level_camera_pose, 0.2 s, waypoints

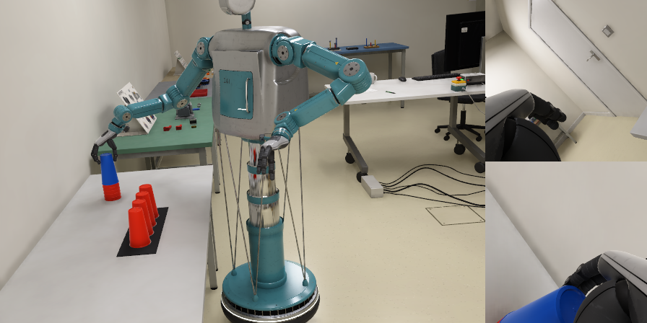R -665 639 2167, 0 100 0, -95 0 -30, 55, tips 15 10 125, 21 80 125, 4 80 125. L 37 534 1524, -18 87 -47, 32 50 80, 96, tips 15 12 123, 21 -106 124, 4 -106 125. Base. Camera 826, -2 30 95, 100 7 0
R334660792500600500405500470055t500500500i500500500m500500500 L509633631482587453532550580096t500500500i500500500m500500500 B500500500

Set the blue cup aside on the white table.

R334660792500600500405500470038t500506500i500495500m500497500 L509633631482587454532550581096
